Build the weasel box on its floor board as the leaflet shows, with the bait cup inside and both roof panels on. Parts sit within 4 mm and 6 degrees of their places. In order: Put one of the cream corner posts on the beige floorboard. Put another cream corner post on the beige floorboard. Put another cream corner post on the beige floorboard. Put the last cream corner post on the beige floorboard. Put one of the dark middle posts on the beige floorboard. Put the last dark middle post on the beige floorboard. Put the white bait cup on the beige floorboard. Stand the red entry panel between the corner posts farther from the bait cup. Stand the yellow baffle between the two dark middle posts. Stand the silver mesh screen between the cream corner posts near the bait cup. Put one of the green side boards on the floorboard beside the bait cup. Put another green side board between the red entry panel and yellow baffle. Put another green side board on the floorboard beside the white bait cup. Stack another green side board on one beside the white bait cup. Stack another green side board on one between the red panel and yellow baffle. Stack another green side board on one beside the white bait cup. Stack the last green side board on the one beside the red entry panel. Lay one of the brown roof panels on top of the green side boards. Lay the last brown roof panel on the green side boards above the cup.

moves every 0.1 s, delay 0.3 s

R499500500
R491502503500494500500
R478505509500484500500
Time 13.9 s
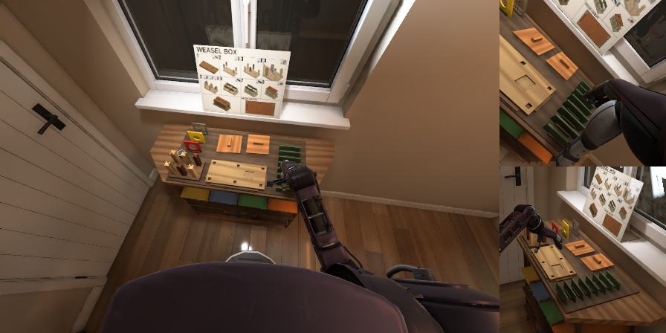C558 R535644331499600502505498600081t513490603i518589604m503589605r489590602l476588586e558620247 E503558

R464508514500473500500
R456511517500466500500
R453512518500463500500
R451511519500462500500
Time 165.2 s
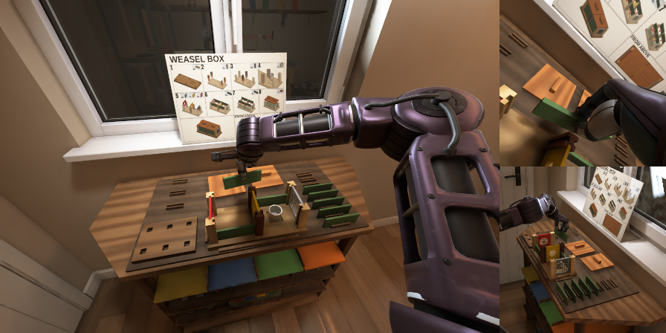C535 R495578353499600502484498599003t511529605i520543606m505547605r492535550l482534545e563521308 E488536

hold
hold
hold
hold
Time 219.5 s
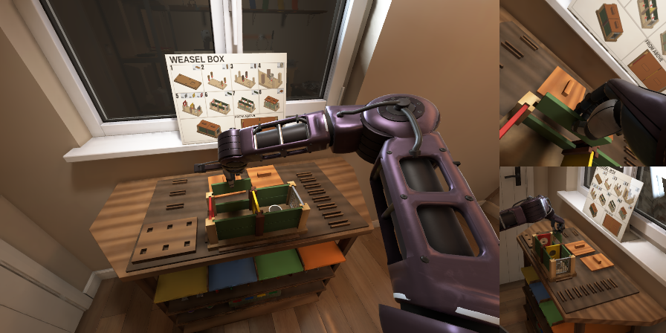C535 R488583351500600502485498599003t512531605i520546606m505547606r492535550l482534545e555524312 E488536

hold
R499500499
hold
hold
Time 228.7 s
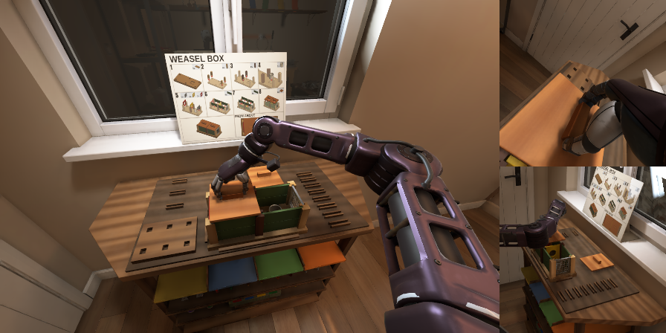C535 R488582338498600499402498481055t513506604i520573605m506573605r491536547l482535543e569544312 E488536

R499503498
R499503499
R499502499
hold
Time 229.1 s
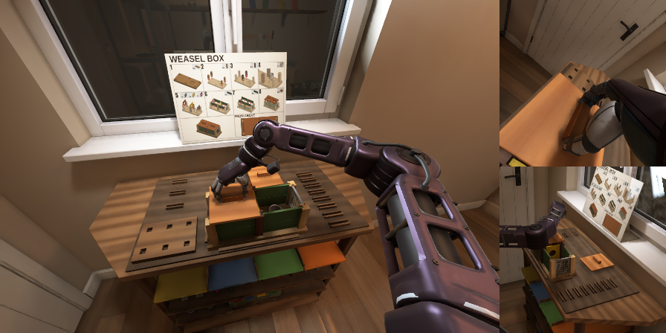C535 R488584337498600497402497481055t513506604i520573605m506573605r491536547l482535543e570545312 E488536

hold
hold
R500501500501501500500
R500502500
R500502500
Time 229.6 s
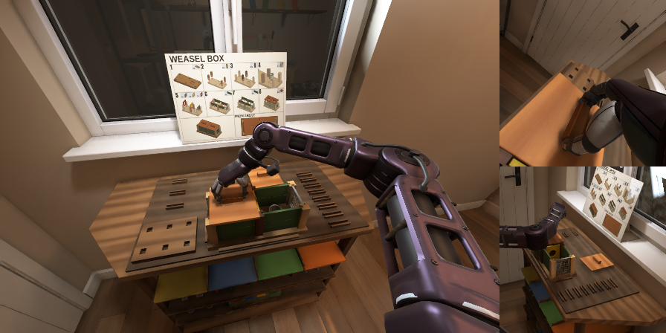C535 R488585337497600497402497481055t513506604i520573605m506573605r491536547l482535543e570546313 E488536

R499501499t501515499i500492500m499492499
Rt500505500i500497500m500497500
Rt500499500i500501500m500501500
R500499499t500497500i500503500m500503500
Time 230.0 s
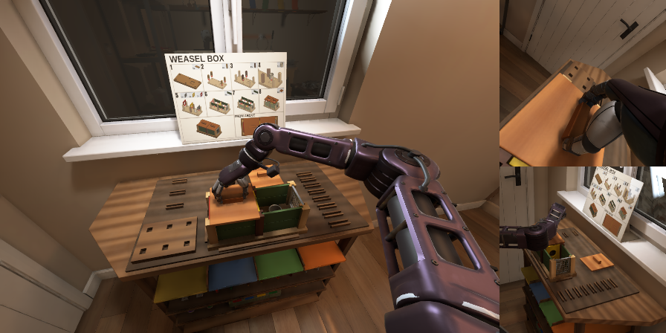C535 R488585338497600498402497482055t513506604i520573605m506573605r491536547l482535543e570546312 E488536

Rt500496500i500505500m500505500
Rt500491500i500509500m500509500r500499503l500498502
Rt500494500i500506500m500506500l500499502
Ri500502500r500499505l500499503
R499495499
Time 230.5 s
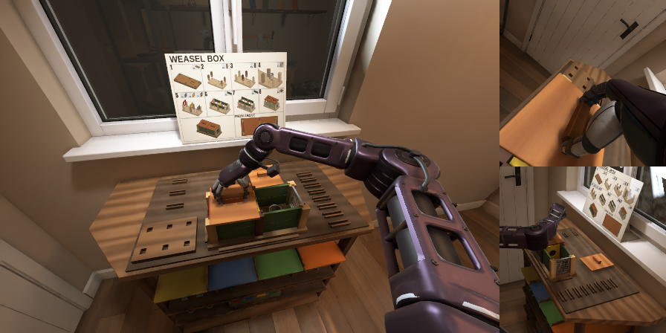C535 R488585338497600498402497482064t513501604i520578606m505578606r491536547l482535543e570546312 E488536

R499486499l501498503
R503483508501504500500t500512500i500489500m500489500r500499504l501499504
R509489523501512500500
R516500536500522499500t500511500i500490500m500489500
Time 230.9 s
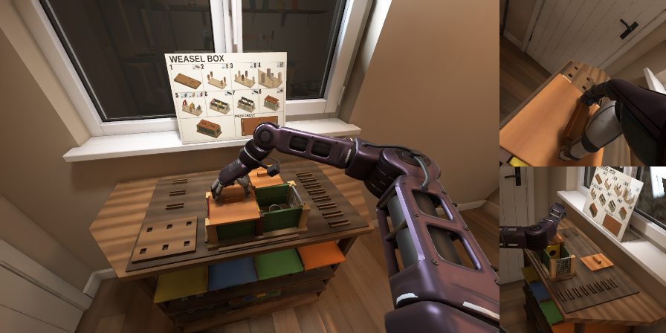C535 R488584337497600498402497482073t513496604i520582606m505582606r491534552l481534546e570546312 E488536

R520509544500531499500t500510500i500490500m500490500e508496496
R521515547500536500500t500505500i500498500m500497500
R522517549501539500500i500497500m500496500
R522518549501539499500i500497499m500498499
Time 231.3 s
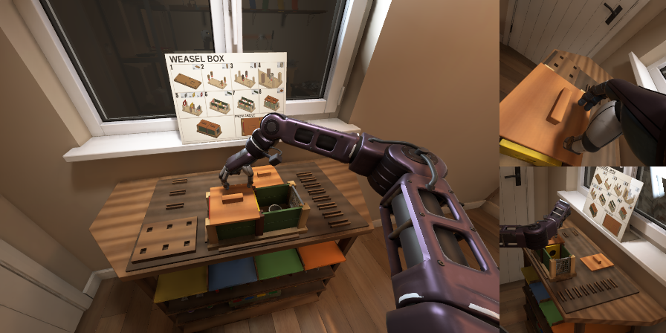C535 R493582348498600498400498503049t513509605i520570606m505570606r491533555l482533550e571544312 E488536

R522518549501539499500t500507499i499493499m500494499r500500499l500500499
R522518548501539500500t500503500i500498500m500498500r500501500l501500500e491499504
R521517547501539500500t501510499i500496500m500495499r500501498l500500499e485498506
R521518548501538499500t500498500i500502500m500501500r500500501l500500501e477502509
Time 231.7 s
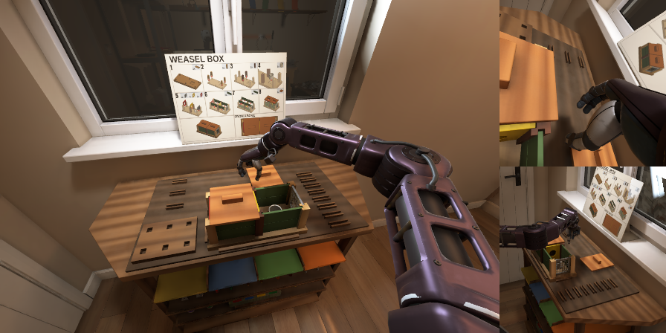C535 R503589368498600499415499552039t513513605i520564605m505565605r491533556l482533550e572544311 E488536

R521521549501537499500e469508512
R518524544501531499500i500502500r500500501
R513526532501520499500
R507522519501510499500
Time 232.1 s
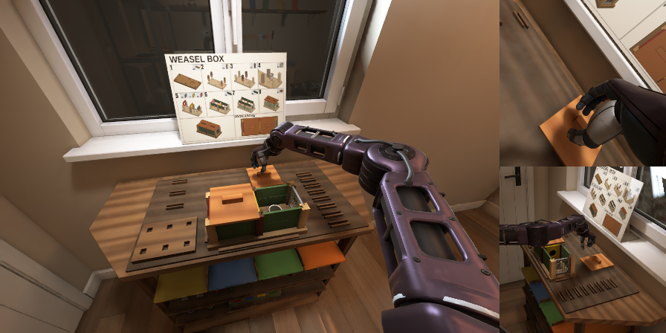C535 R512596388498600500453499588031t513518604i520562605m505562605r491534555l482533550e566544314 E488536

R503512507
R500503501
hold
R499499499501500500500
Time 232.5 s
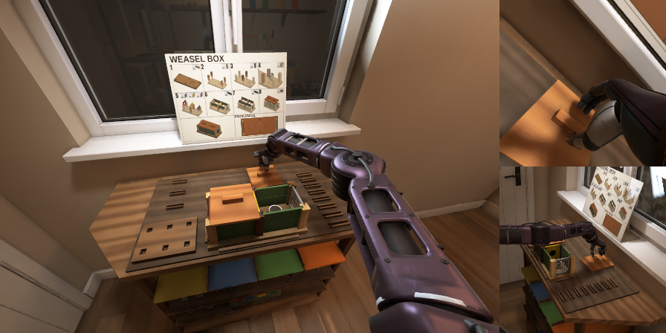C535 R518606399499600500476500597036t513515604i520563605m505563605r491534556l482533550e555551317 E488536

hold
hold
hold
hold
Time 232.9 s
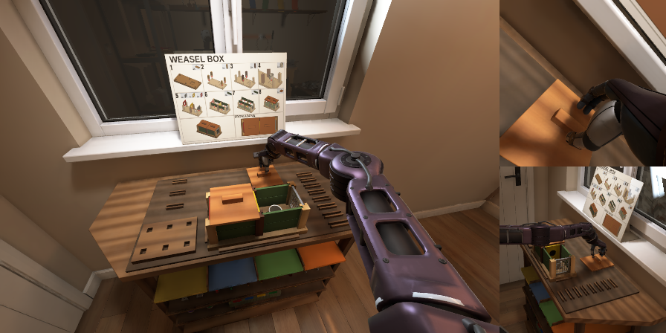C535 R518606399499600501476499597036t513515604i520563605m505563605r491534556l482533550e554551317 E488536

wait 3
R499506498
R500512498t500505500i500496500m500496500
R500514498500501500500i500498500m500498500l500500499
R500511499i500497500m500497500
Rt500505500i500498500m500498500r500500499
Rt500499500i500501500m500501500r500499500l501500500
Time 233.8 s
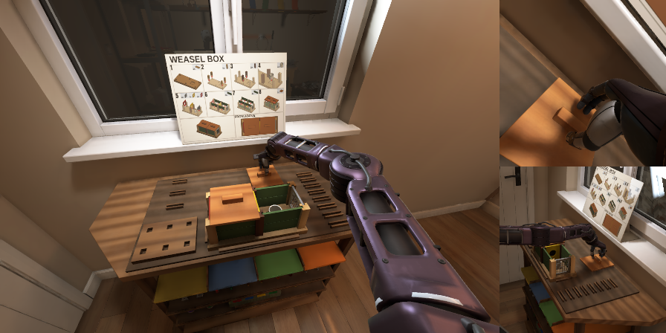C535 R518608399499600501476499597034t513516604i520562605m505563605r491534556l482533550e554553317 E488536

R499499499t500506499i500497500m500497500r500500499
Rt500503500i500496500m500496500r500500501
hold
Rt500502501i500495500m500495500
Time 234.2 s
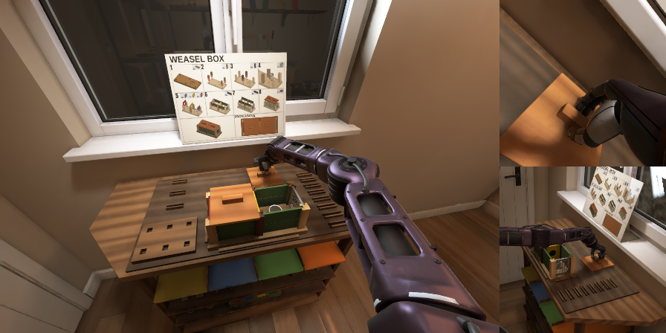C535 R518611399499600501477498597026t513521604i520560605m505560605r491534555l482533550e554554317 E488536

Rt500503500i500496500m500496500
Rt500504500i500495500m500495500
Rt500503500i501500500m500501500
Rt500506498i500497499m500497499r500500499
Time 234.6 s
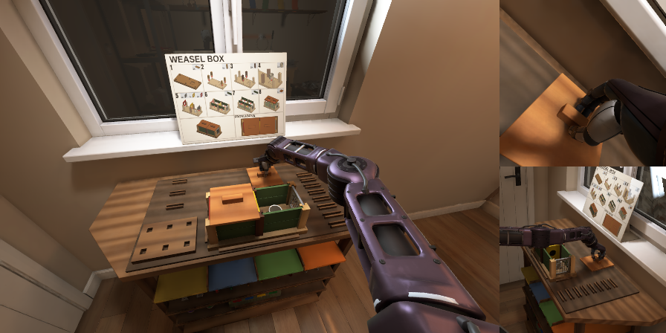C535 R518611399499600501477498597018t513524604i520555605m505555605r492534556l482533550e554554317 E488536

Rt501513496i499494498m500494497r500500497l500500498
R500495499t502517493i498491497m499491496
R500486498t502516494l500500498
R500474497t501517494i498491497m499491497r500500498l501500498
R500464496r500500498
